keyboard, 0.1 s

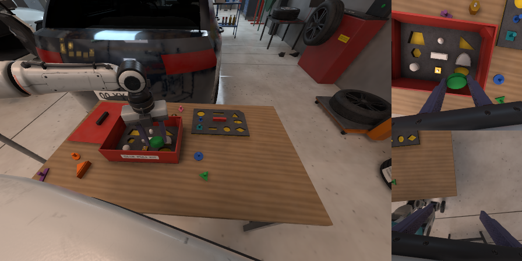R 442 188 64, 0 100 0, 96 0 -29, 128. L -154 419 311, 0 100 0, 97 0 23, 55. Base. Head 17 49. Camera 521, 0 76 65, 100 0 0

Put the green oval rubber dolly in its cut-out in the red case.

L> d5 f11 w2 e4 x10
